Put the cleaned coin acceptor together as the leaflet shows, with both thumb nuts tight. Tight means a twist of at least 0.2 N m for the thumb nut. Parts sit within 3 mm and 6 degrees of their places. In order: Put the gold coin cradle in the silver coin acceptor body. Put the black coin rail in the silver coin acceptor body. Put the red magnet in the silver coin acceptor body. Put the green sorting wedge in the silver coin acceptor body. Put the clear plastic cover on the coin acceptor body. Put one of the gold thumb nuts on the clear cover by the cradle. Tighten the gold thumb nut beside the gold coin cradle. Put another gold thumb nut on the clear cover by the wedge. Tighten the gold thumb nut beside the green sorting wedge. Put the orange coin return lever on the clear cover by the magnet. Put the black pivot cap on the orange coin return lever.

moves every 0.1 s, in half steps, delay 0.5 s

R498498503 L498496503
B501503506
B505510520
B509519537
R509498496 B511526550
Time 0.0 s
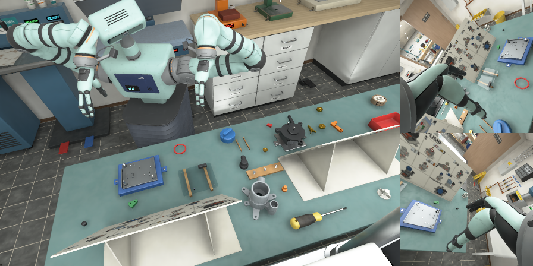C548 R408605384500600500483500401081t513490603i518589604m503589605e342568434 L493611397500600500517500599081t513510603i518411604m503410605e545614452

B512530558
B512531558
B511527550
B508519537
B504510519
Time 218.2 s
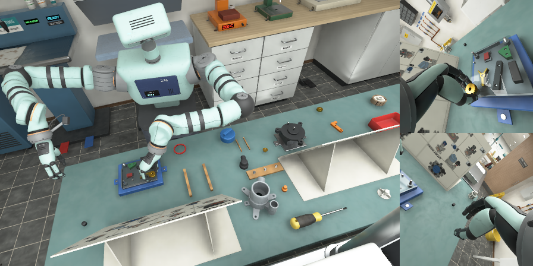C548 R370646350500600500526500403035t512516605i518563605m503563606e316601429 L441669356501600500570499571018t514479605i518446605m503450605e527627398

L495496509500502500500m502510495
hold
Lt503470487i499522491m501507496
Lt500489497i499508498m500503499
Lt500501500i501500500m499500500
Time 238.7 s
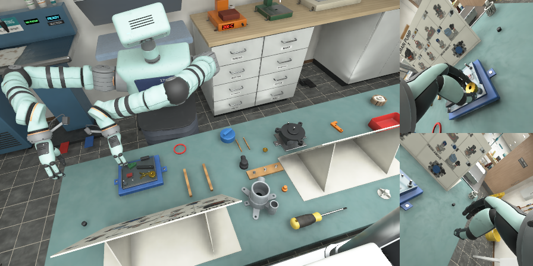C548 R370646350500600500526500403035t512516605i518563605m503563606e316601429 L410667371502600500453501588017t513477604i518445605m504450605e471607399

hold
hold
hold
L500498500501500503500t502489498i499509497
L500500500501500504500i499510497
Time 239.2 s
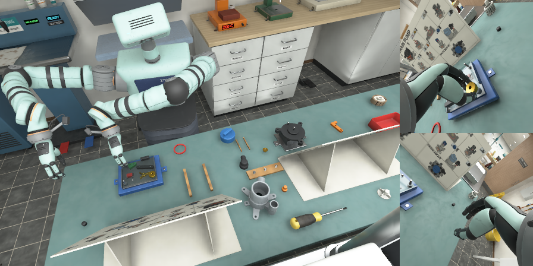C548 R370646350500600500526500403035t512516605i518563605m503563606e316601429 L410668371502600500453501588017t513477604i518445605m504450605e471608399

L502500501m500503499
L502498501499500502500t502488497
L501500503
hold
L501500503500506500500t502485496i499511496
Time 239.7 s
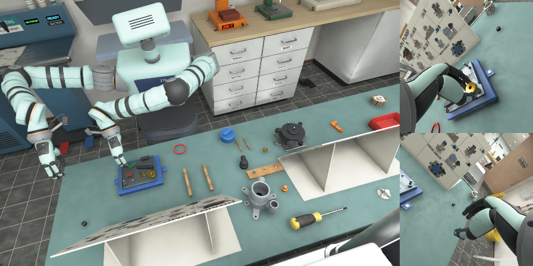C548 R370646350500600500526500403035t512516605i518563605m503563606e316601429 L410668371501600501453500588017t513477604i518446605m503450605e471608399

L501500503500516500500t502484495
L499502502499526502500
L499502502500534500500
L499500502500536500500
L499500502500536500500
L499502502500538500500
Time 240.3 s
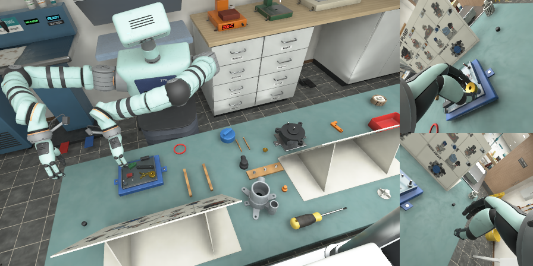C548 R370646350500600500526500403035t512516605i518563605m503563606e316601429 L410668371500600500456500590016t513477604i518446605m503450605e473609398

L499500502500538500500
L499500502502538501500
L499500502502538501500
L499500502500538500500
L499500502499536502500
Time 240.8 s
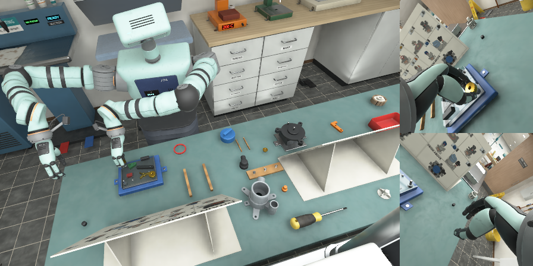C548 R370646350500600500526500403035t512516605i518563605m503563606e316601429 L410668371500600500487500599016t513476604i517446605m503450605e482614394

L499500502499536502500
L499500502500538500500
L497500501500538500500
L499500504500538500500
L499500504502538501500
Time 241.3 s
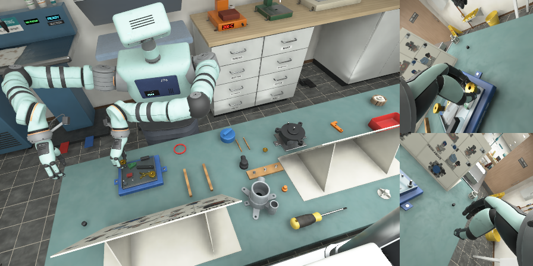C548 R370646350500600500526500403035t512516605i518563605m503563606e316601429 L410668371501600500522500598016t512477604i517446605m503450605e491621392

L499500504502536501500
L499500504500536500500
L498500506500538500500
L498500506499538502500
L498500506501538503500
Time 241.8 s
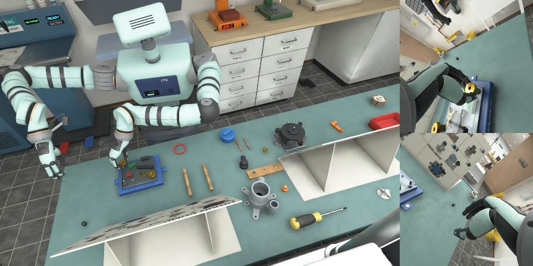C548 R370646350500600500526500403035t512516605i518563605m503563606e316601429 L410668370501600500554500584016t512477604i517446605m503450605e498628392

L499500504502538501500
L498500506500538500500
L498500506500536500500
L498500506500536500500t505484495m501504498
L498500506500538500500
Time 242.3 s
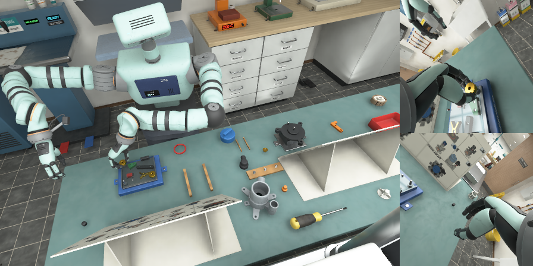C548 R370646350500600500526500403035t512516605i518563605m503563606e316601429 L409668370500600500580500560016t512477604i517446605m503450605e502633392

L500500506502538501500
L500500506502538501500
L500500506500538500500
L500500506499538502500
L499500508500538500500
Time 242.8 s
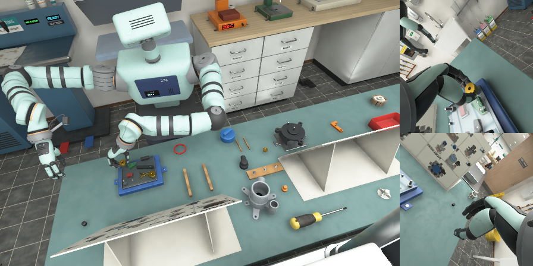C548 R370646350500600500526500403035t512516605i518563605m503563606e316601429 L409669370501600500596499529016t512477604i517446605m504450605e502636392

L500500506500536500500
L500500506500536500500
L502498507500538500500
L502500507500538500500
L502500507500538500500
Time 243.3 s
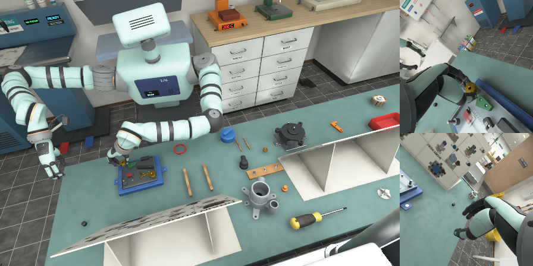C548 R370646350500600500526500403035t512516605i518563605m503563606e316601429 L409669370500600500600500494016t514477604i517446605m504450604e498639393

L502500507500538500500t502484495m500503499
L502500507500538500500
L504500508500536500500
L502500507500536500500
L502500505500538500500
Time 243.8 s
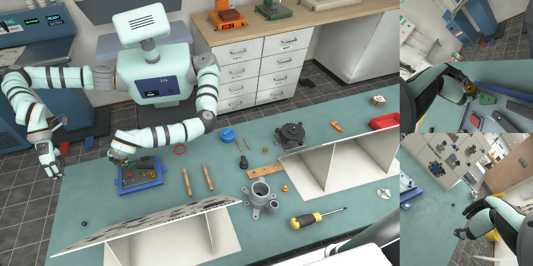C548 R370646350500600500526500403035t512516605i518563605m503563606e316601429 L409669370500600500592500460016t514477604i517446605m504450604e491639393

L504500506500532500500
L504500506498524499500
L502500505498514499500
hold
L504498506
